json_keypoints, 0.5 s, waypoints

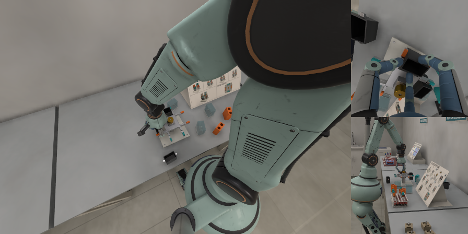R 291 155 118, 2 1 -100, 100 -2 2, 39, tips 0 -24 144, 27 14 146, -25 14 146. Base. Camera 32 182 665, 45 -21 -87, -42 -91 0
{"arm": {"points": [288.7, 154.4, 237.9, 261.6, 155.8, 117.3, 320.8, 154.6, 118.6], "thumb": [0.0, -24.1, 144.4], "index": [26.7, 14.3, 146.2], "middle": [-24.7, 14.1, 146.1]}, "base": [0.0, 0.0, 0.000]}

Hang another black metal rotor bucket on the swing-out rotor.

{"arm": {"points": [300.1, 148.1, 276.7, 265.3, 150.2, 156.0, 340.0, 147.4, 157.6], "thumb": [0.0, -35.1, 145.7], "index": [30.5, 17.8, 146.3], "middle": [-31.0, 17.6, 146.2]}, "base": [0.1, -0.1, 0.000]}
